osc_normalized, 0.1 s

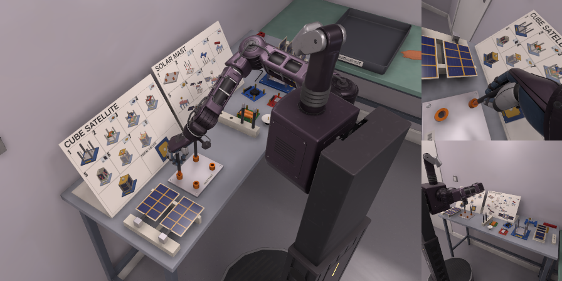R 400 167 94, -2 1 -100, 57 82 0, 5, tips 13 31 104, 20 49 105, 5 48 105, -9 36 47, -18 35 43. Base. Camera -336 673 1099, 52 -46 -71, -66 -75 0

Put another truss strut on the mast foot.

[0.002, 0.000, -0.008, 0.000, 0.000, 0.000, 1.00, 0.000, 0.000, 0.000, 0.000, 0.000, 0.000, 0.000, 0.000, 0.000, 0.000, 0.000, 0.000, 0.000, 0.000, 0.000, 0.000, 0.000, 0.000]
